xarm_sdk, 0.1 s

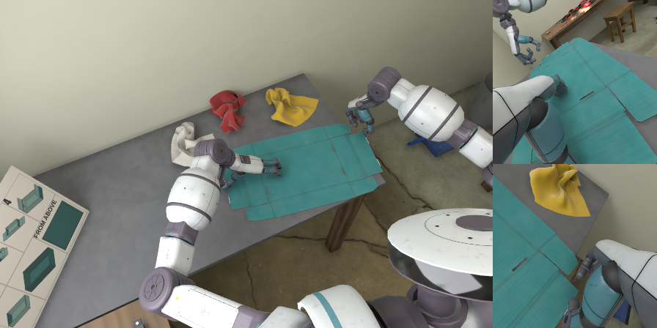R 784 -273 777, -42 -6 -90, 89 13 -43, 24, tips 24 27 133, 25 89 135, 8 55 93. L 719 178 738, 0 -1 -100, 3 100 -2, 119, tips 21 44 130, 30 -160 131, 6 -160 131. Base. Camera 47 354 2007, 51 -12 -85, -29 -96 -4
right.set_servo_cartesian([783.9, -272.9, 777.2, -154.7, 0.1, 98.4])
right.set_gripper_position(171)
right.move_thumb(24.2, 27.4, 133.0)
right.move_index(25.1, 88.9, 135.0)
right.move_middle(8.5, 54.6, 93.3)
left.set_servo_cartesian([718.8, 178.1, 737.6, -179.1, -0.2, 178.5])
left.set_gripper_position(850)
left.move_thumb(21.0, 44.3, 130.0)
left.move_index(30.2, -159.8, 130.7)
left.move_middle(5.9, -160.2, 131.4)
base.move(0.0, 0.0, 0.0)

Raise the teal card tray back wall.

right.set_servo_cartesian([783.9, -273.0, 777.1, -154.7, 0.1, 98.4])
right.set_gripper_position(170)
right.move_thumb(24.1, 27.4, 133.0)
right.move_index(24.7, 88.8, 135.0)
right.move_middle(8.5, 54.6, 93.5)
left.set_servo_cartesian([716.9, 168.8, 735.5, -179.3, -0.3, 178.5])
left.move_thumb(22.0, 43.9, 129.8)
left.move_index(30.1, -160.4, 130.7)
left.move_middle(5.9, -160.4, 131.8)
base.move(0.0, -0.1, 0.0)
